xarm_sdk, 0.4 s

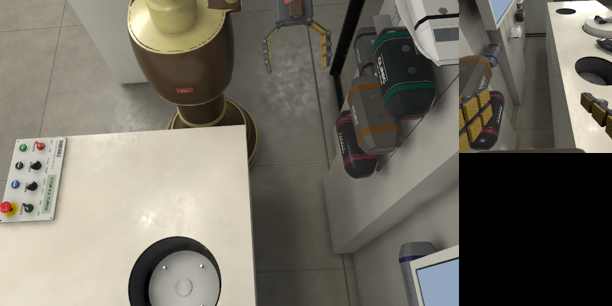R 379 361 384, 84 4 -54, 4 -100 0, 132. Camera 953 227 1186, -40 -6 -91, 3 100 -8
arm.set_servo_cartesian([379.2, 361.0, 383.6, -179.6, -57.4, 2.2])
arm.set_gripper_position(850)

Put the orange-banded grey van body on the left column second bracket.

finish()
